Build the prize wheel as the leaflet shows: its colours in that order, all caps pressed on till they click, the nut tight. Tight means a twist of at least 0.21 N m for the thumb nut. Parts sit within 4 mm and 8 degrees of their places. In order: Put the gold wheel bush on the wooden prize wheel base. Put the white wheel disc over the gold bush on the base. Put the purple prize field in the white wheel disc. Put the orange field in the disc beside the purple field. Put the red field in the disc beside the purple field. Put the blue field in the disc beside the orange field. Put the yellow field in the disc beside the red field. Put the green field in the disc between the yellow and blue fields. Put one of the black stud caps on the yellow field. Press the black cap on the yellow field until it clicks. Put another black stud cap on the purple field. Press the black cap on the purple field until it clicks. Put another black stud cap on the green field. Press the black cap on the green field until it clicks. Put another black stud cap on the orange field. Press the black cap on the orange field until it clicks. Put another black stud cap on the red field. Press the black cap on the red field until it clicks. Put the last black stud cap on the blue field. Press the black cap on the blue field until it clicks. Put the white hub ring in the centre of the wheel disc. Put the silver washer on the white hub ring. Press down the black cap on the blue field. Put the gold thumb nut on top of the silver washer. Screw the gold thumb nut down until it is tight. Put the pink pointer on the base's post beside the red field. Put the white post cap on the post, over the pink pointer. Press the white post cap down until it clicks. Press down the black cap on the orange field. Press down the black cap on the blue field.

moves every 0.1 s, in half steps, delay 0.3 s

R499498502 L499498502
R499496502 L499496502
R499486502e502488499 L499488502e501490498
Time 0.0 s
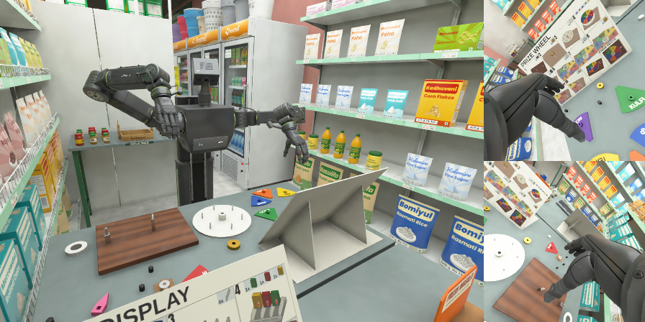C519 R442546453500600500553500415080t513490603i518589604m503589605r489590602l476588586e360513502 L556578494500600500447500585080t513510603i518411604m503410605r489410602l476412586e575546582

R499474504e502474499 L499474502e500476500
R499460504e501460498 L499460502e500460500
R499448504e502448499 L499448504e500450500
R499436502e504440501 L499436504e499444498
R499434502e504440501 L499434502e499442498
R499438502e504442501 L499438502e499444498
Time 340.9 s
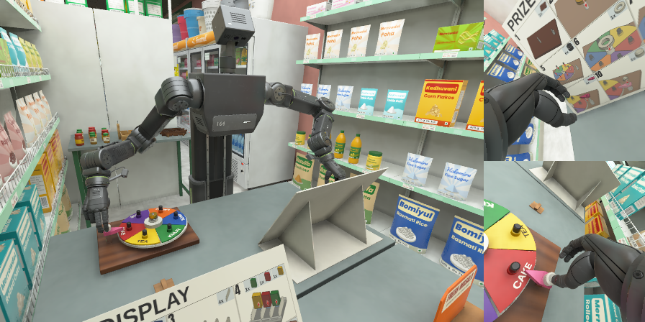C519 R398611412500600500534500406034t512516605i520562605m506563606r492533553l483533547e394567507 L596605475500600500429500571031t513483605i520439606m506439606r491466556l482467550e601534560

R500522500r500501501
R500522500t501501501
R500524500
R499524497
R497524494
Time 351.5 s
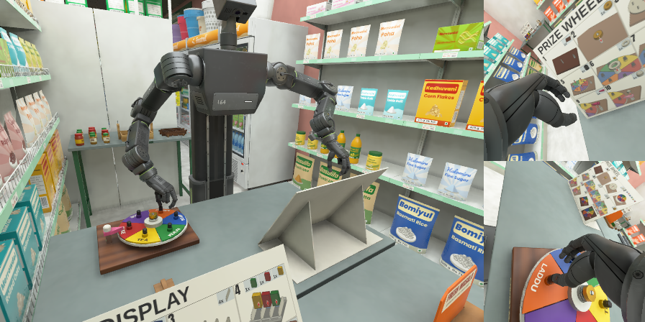C519 R432615455498600500599502483029t512519605i520561605m505561605r492534556l482533550e394538519 L596585476500600499429500571031t513483605i520439606m506439606r491466556l482467550e601514560

R499478495t502496500
R498466496t502496500e498486511
R498470499t501497500
R500482500t499500499
Rt498501499
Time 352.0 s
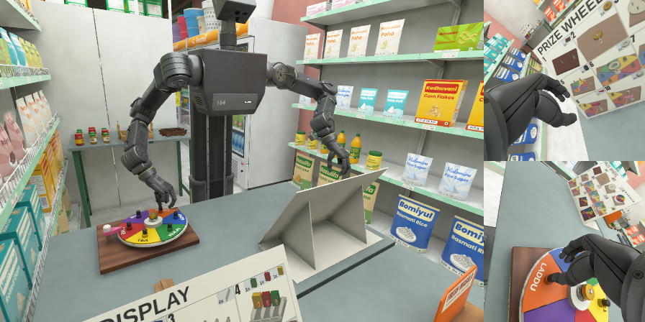C519 R431614454499600500599501483029t514519605i520561605m505561605r492534556l482533550e394537519 L596585476500600500429500571031t513483605i520439606m506439606r491466556l482467550e601514560

hold
hold
hold
hold
R518500489
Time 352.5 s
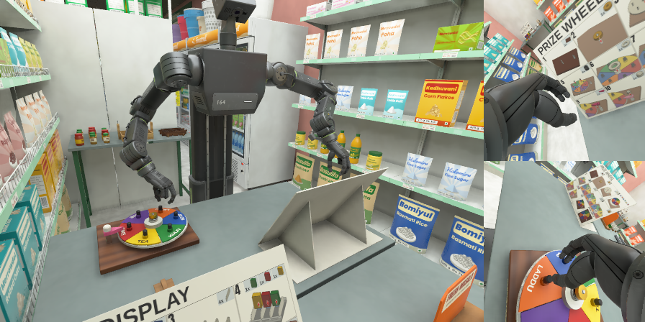C519 R431610454500600500599500483031t513518604i520561605m505561605r492534556l482533550e394536521 L596585476500600500429500571031t513483605i520439606m506439606r491466556l482467550e601514560

R541500477
R566500462
R579500455
R577500454
R563500463
R540508475
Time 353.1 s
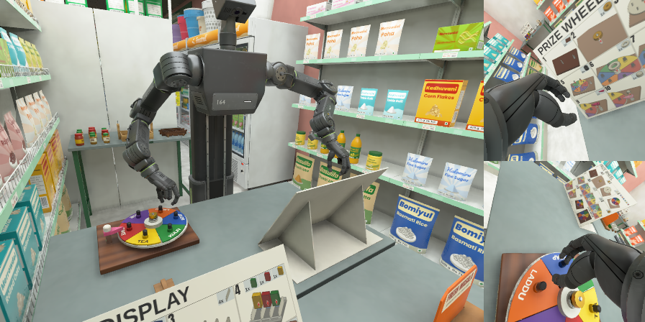C519 R436610451500600500599500483031t513518604i520561605m505561605r492534556l482533550e395540518 L596585476500600500429500571031t513483605i520439606m506439606r491466556l482467550e601514560

R520518489
R509526496e515516497
R504528500
R502526501
R502524501
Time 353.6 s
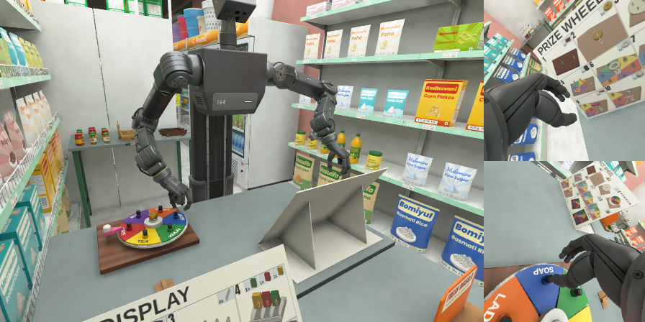C519 R448611445499600501599501483031t513518604i520561605m505561605r492534556l482533550e398548511 L596585475500600500429500571031t513483605i520439606m506439606r491466556l482467550e601514560

R502520501
R501520503
R500518500t500500501
R498518496
R494518494
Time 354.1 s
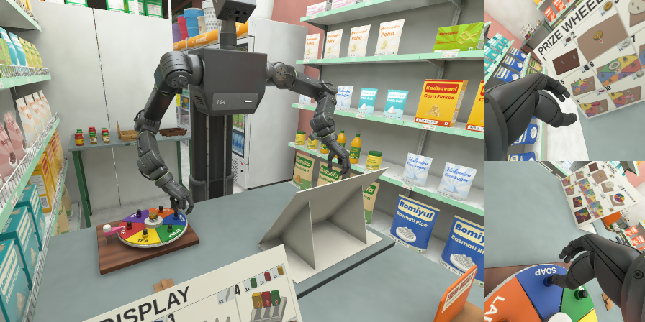C519 R449615445499600500599501483031t512517604i520561605m505561605r492534556l482533550e400550511 L596585476500600499429500571031t513483605i520439606m506439606r491466556l482467550e601514560

R492518498
R494518499
R497518501
R499518502t500499502
R501518503
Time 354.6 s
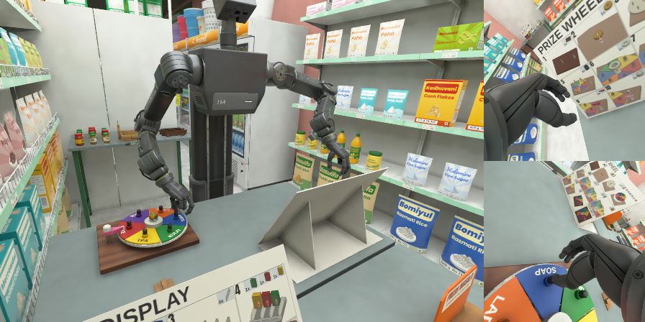C519 R449615444498600500598502483030t513518604i520561605m505561605r492534556l482533550e400550511 L596585476500600499429500571031t513483605i520439606m506439606r491466556l482467550e601514560

R497518505t500498502
R495518504
hold
R498516499
R497506498t502497501
R495494497t503496501
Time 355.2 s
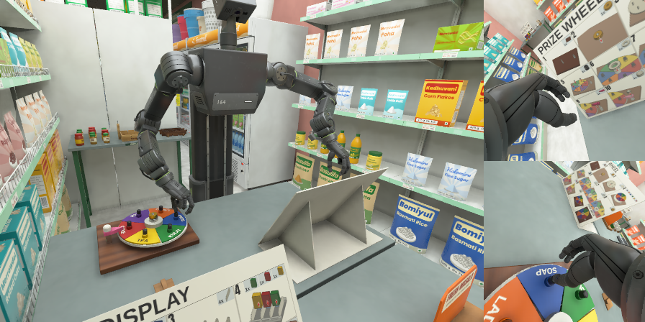C519 R449615445498600500598502483030t511519605i520561605m505561605r492534556l482533550e400550511 L596585476500600499429500571031t513483605i520439606m506439606r491466556l482467550e601514560

R495478497
R495466497
R496470500499500497500t501497500
R497482501t499500499
Rt499502499
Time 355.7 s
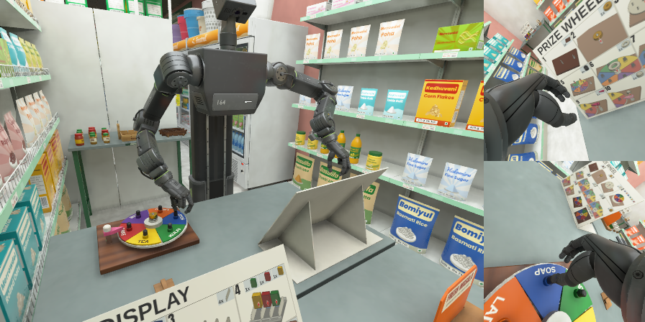C519 R449613445499600501598501483032t513517606i520561605m505561605r492534556l482533550e399549511 L596585475500600500429500571031t513483605i520439606m506439606r491466556l482467550e601514560

Rt499502499
hold
hold
hold
R503486488500504500500t500494500i500506500m500506500
R505474471500512500500t500488500i500511500m500512500e511514493
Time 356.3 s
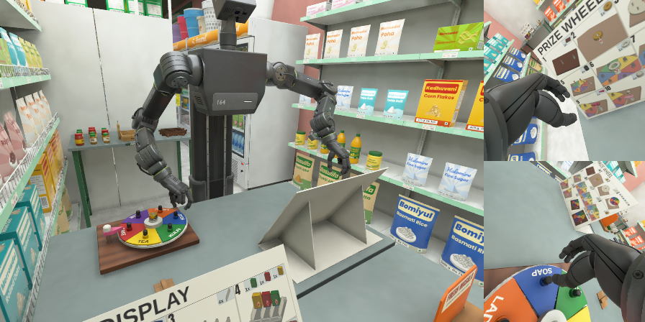C519 R448610445500600500599500483031t513518605i520561605m505561605r492534556l482533550e398548512 L596585476500600500429500571031t513483605i520439606m506439606r491466556l482467550e601514560

R510470439500524500500t500486500i500513500m500514500e525532477
R514474411500536500500m500509500e532548461
R517478390500546500500e521550436
R520480382500550500500e523552428
R519480379498550499500e537554424
R520480378498550499500e553556424
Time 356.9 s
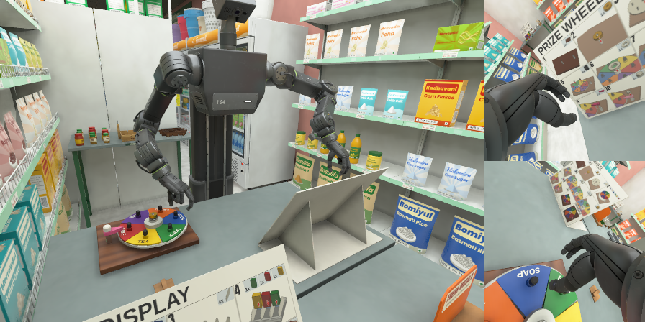C519 R450606437500600500596500472057t513505605i520574605m505574605r492534556l482533550e401552508 L596585476500600500429500571031t513483605i520439606m506439606r491466556l482467550e601514560

R520480378498552499500e548548417
R520480382500550500500e539538412
R517482394499544502500e536530422
R515484414497536501500
R509490445497524501500
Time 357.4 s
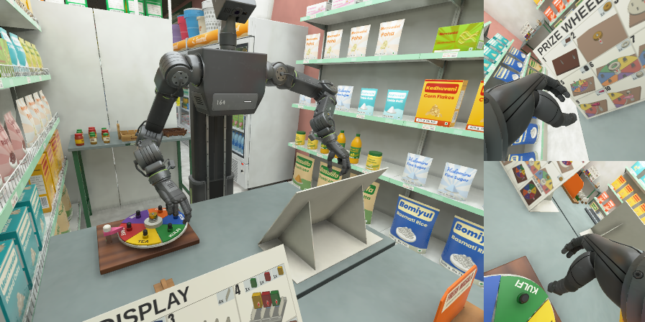C519 R453602415500600501583500444060t513503604i520575605m505575605r492534556l482533550e408563493 L596585475500600500429500571031t513483605i520439606m506439606r491466556l482467550e601514560

hold
hold
R498498499
hold
hold
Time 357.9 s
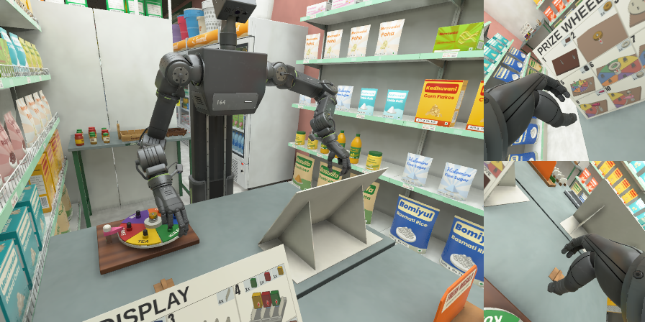C519 R457600396500600501565501424060t513503604i520575605m505575605r492534556l482533550e414567481 L596585475500600500429500571031t513483605i520439606m506439606r491466556l482467550e601514560

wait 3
R496500502
hold
R496500502
hold
hold
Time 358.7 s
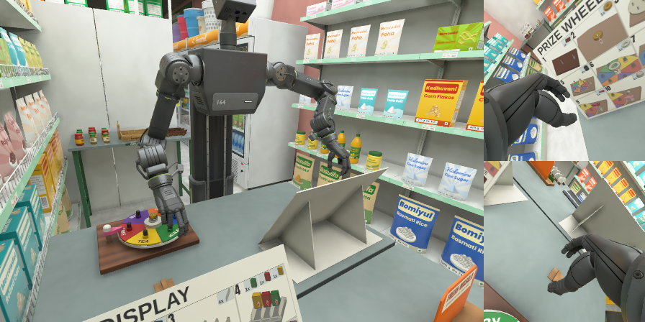C519 R457599396500600500565500424060t513503604i520575605m505575605r492534556l482533550e415568481 L596585475500600500429500571031t513483605i520439606m506439606r491466556l482467550e601514560

hold
hold
hold
hold
hold
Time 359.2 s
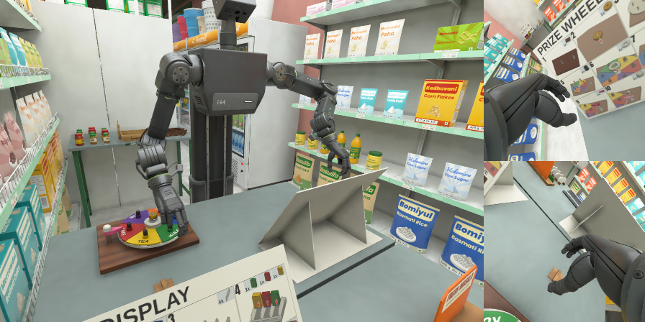C519 R457599396500600500565500424060t513503604i520575605m505575605r492534556l482533550e415567481 L596585475500600500429500571031t513483605i520439606m506439606r491466556l482467550e601514560

hold
hold
hold
hold
hold
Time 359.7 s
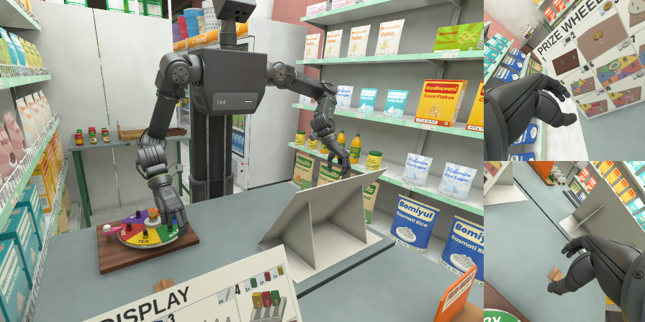C519 R457599396500600500565500424060t513503604i520575605m505575605r492534556l482533550e415567481 L596585475500600500429500571031t513483605i520439606m506439606r491466556l482467550e601514560

done
